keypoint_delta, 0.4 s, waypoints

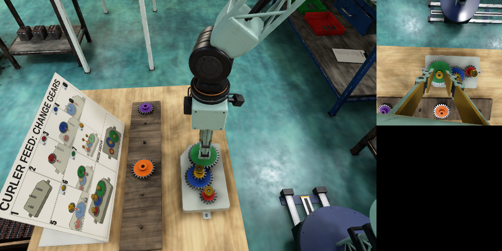R 46 622 405, -1 100 0, -4 0 -100, 37. Base. Camera 719, 0 78 62, 100 1 0

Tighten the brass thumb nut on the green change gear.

R500499500497500500503500500 B500500500
